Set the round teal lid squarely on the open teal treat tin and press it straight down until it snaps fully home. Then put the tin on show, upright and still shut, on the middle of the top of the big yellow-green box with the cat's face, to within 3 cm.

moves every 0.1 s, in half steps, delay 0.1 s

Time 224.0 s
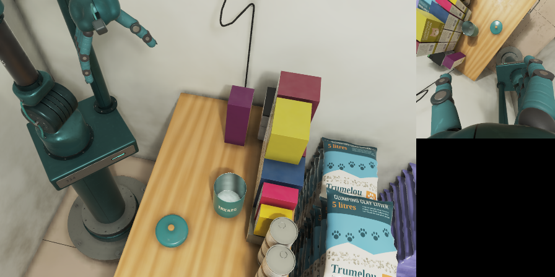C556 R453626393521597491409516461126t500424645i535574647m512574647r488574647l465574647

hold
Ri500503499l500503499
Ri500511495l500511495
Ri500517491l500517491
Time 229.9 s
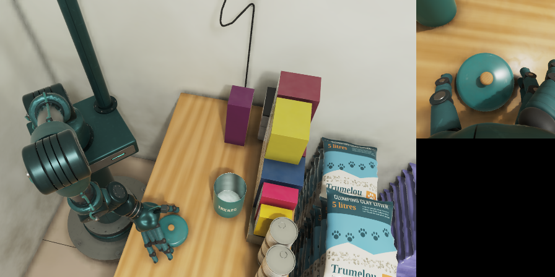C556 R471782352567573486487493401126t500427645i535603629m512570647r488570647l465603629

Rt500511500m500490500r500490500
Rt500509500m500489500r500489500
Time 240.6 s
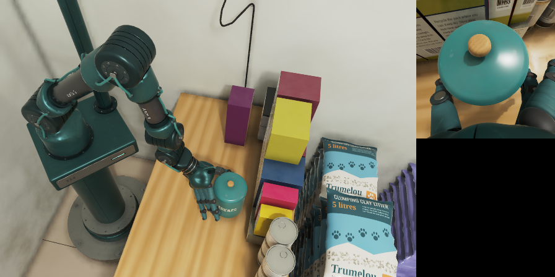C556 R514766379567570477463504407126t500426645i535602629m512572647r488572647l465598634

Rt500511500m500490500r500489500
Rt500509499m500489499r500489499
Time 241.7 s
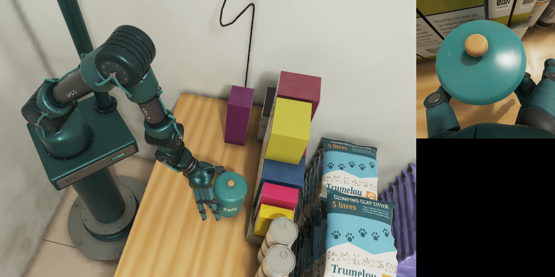C556 R514766379567570477463504407093t500440645i535598633m512553646r488549647l465598633

Rt500535498i500494505m500472498r500473497l500493505
Ri500493505l500493505
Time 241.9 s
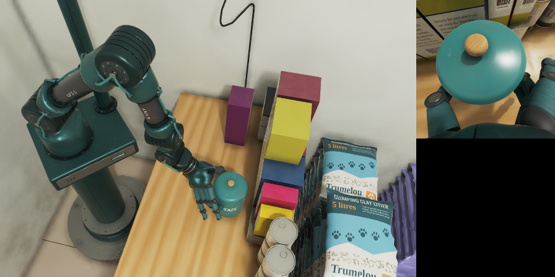C556 R514766379567570477463504407092t500441645i535595635m512553647r488549647l465593637

Ri500493504l500493504
R500498500i500493504l500494504
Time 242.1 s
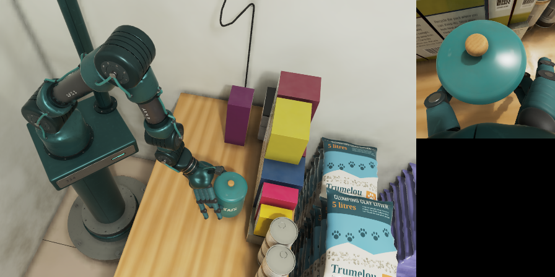C556 R514766379567570477463504407092t500441645i535591638m512553647r488549647l465590639

R500482500i500493504
R500460500i500493504l500496502
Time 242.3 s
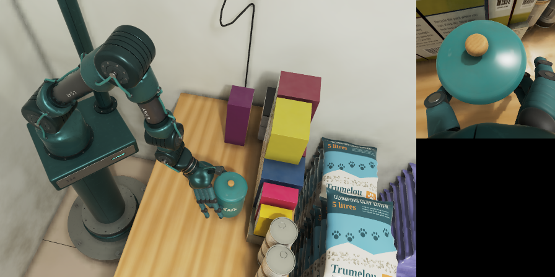C556 R514766379567570477463504407092t500441645i535587641m512553647r488549647l465586641

R500434503i500493503l500498501
R500416507
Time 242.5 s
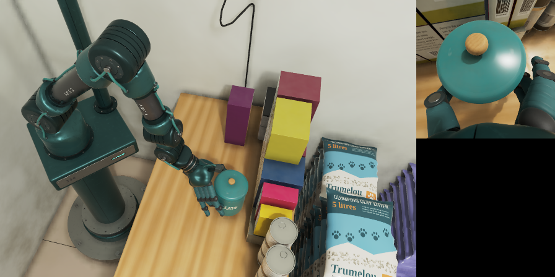C556 R514761379567570477463504407092t500441645i535583643m512553647r488549647l465584643

R499402514i500496502l500498501
R500390520
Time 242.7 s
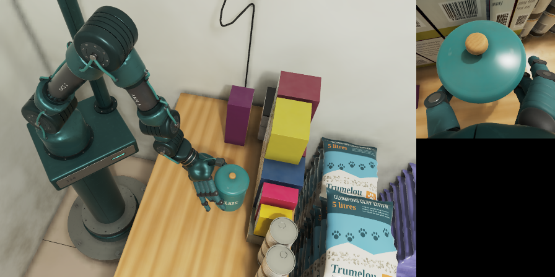C556 R514752380567570477463504407092t500441645i535579644m512553647r488549647l465584643

R500384523
R500384523
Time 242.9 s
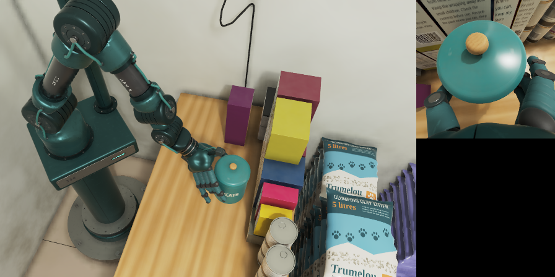C556 R514740382567570477463504407092t500441645i535578645m512553647r488549647l465582644

R500384526
R502384524
